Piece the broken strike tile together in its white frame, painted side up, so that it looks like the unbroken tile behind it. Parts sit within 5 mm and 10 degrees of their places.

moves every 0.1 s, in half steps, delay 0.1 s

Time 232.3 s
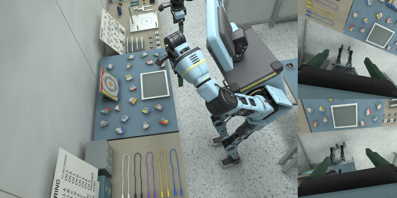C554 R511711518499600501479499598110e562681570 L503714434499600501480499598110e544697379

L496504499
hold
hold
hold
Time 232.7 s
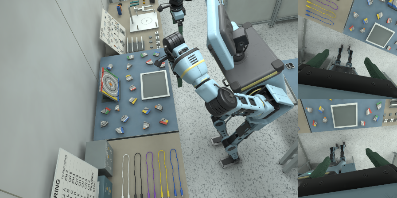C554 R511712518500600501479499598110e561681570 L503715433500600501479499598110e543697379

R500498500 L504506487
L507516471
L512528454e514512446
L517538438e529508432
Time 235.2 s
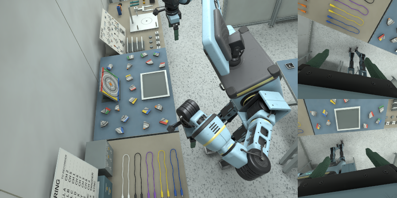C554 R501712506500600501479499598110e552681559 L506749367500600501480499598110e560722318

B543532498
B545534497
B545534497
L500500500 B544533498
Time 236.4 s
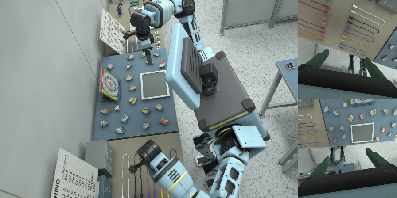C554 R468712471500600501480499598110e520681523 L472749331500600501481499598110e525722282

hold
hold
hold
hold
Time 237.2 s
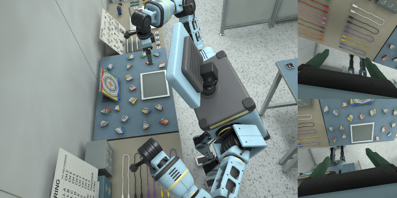C554 R469712471500600501480499598110e520681523 L472749332500600501481499598110e525722282

R499500502
R500502508500502500500
R499502518498506501500
R499504529498508501500
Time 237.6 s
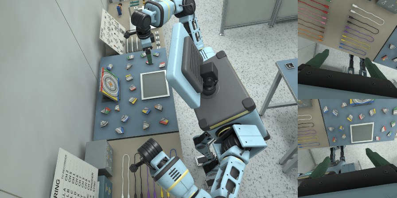C554 R468712473499600500482500598110e521682524 L472749331500600501481499598110e525722282

R498506539497510503500e518514524
R499510546495514503500e525516528
R501514552495516503500e523524534
R501520559493516502500e524530539
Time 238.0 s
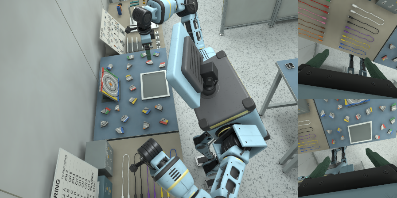C554 R468714483497600497492503600110e525686531 L472749331500600501481499598110e525722282

R502524563492516500500e524536543
R501530565492518500500e524542545
R501540565492518500500e523550547
R504548562490516499500e521558548
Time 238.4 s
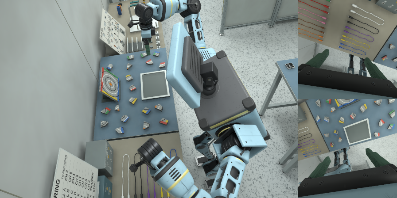C554 R468721497496599490506510599110e530696541 L472749332500600501481499598110e525722282

R503556557489514496500e517564547
R502564549489512496500e511570545
R498570539487510494500e504574543
R498576527487508494500e495576538
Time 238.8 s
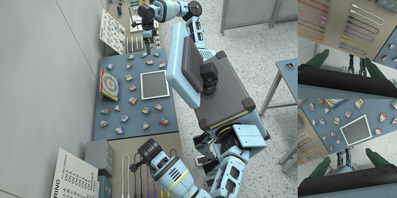C554 R469735508497598480515520597110e533712551 L472749332500600501481499598110e525722282

R496580513490504493500e488580534
R492580500490498493500e477580526
R490578484492494493500e469578520
R490576470494492494500e459574512
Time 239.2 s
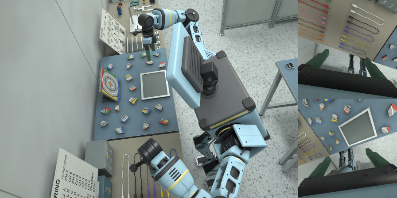C554 R467752508502596472516527595110e528730558 L472749332500600501481499598110e525723282

R488572459494488494500e451574508
R487568448495484496500e441570501
R489560440499482498500
R491552433502480499500
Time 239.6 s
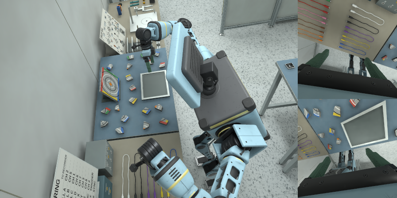C554 R465766499508595469508530595110e520741558 L472749332500600501481499598110e525722282

R494546429504478501500e429540480
R496538430505476504500e430526474
R498530432507476504500e432514471
R502526434509478505500e434510469
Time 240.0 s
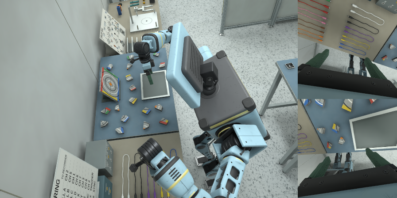C554 R464776484512596475491527596110e504750554 L472750332500600501481499598110e525722282

R504522439510478507500e439500467
R504520445510478509500e445494467
R506516452512478510500e448490465
R507514458512480510500e454488467
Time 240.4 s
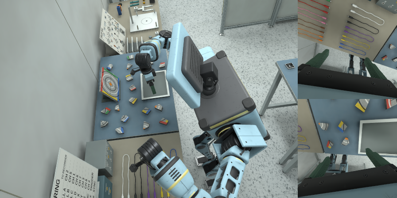C554 R465781469510599486471516594110e487750545 L472749332500600501481499598110e525722282

R507510464512484510500e459484469
R507508471510486507500e465484470
R506508475508486507500e471482472
R504506480508488507500e477480478
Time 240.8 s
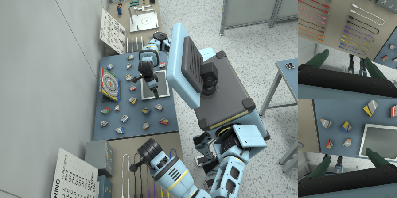C554 R466783462504600495460506591110e479747538 L472749332500600501481499598110e525722282

R504504487506490506500e483484480
R503504490505494506500e488492486
R502502492503496503500e490496491
Re495496494
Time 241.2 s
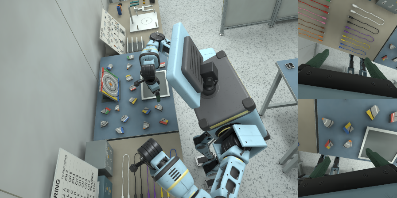C554 R467784460501600500455501589110e476744535 L472750332500600501481499598110e525722282

R500500500502498501500
hold
hold
R501500498500502500460
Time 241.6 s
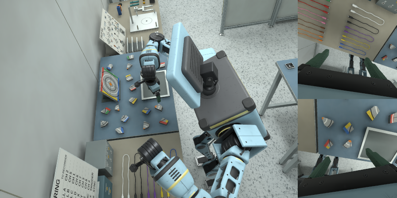C554 R467784460501600501454500589110e476744534 L472749332500600501481499598110e525722282

R505506489500506500460
R508516480500512500460
R514526467500522500460
R520534456498534499472
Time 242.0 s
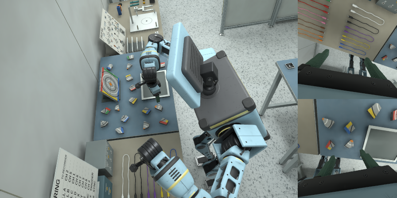C554 R469787456501600501463500593061e473745531 L472749332500600501481499598110e525722282

R524546442499552502500
R529556434499566502500
R528564435500572500500
R524568442498572499500e468530442
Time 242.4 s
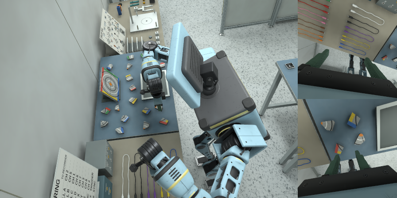C554 R475799442500600501508499600048e463750518 L472749331500600501481499598110e525722282

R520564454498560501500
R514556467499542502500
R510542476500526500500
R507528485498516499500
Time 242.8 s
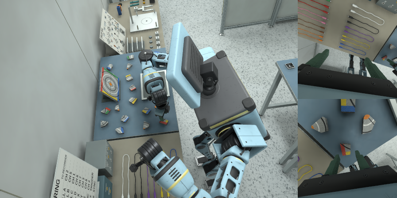C554 R478811434500600500542500591048e459757508 L472749332500600501481499598110e525722282

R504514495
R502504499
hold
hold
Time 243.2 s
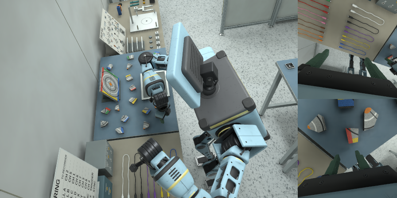C554 R479813433500600499545500590048e459758508 L472749332500600501481499598110e525722282

R495492509
R488488519500502500500
R480492538
R474502551502502501500
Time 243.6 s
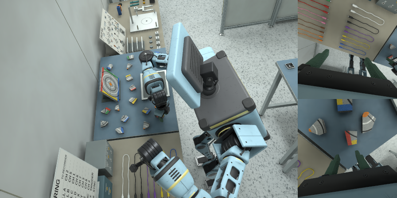C554 R476812438500600499545500589048e462757513 L472749331500600501481499598110e525722282

R476508545
R485510529500502500500
R493506515
hold
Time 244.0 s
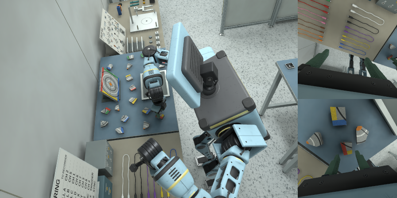C554 R473813445500600500547500588048e466757521 L472749332500600501481499598110e525722282

hold
hold
R500514500
R501528498
R501534498e499512496
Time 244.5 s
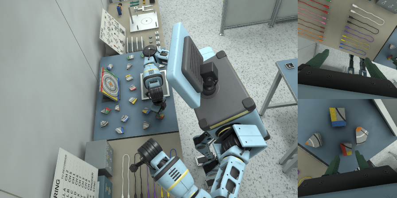C554 R473816445500600500547500589048e466759521 L472749332500600501481499598110e525722282

R498534499
R500528500
R500518500
R500508500
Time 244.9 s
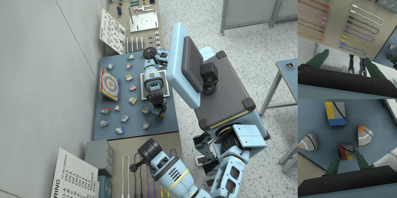C554 R473822444500600500546500589048e466761521 L472749332500600501481499598110e525722282

hold
hold
hold
R500500500500500500460
R500500500500500500460
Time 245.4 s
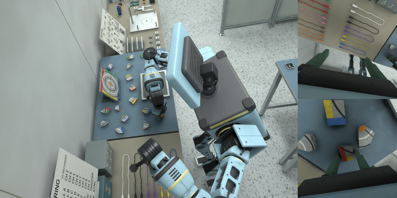C554 R473823444500600500547500589047e466762521 L472749332500600501481499598110e525722282

R500500500500500500460
R500500500500500500464
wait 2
R500492500
R500480500
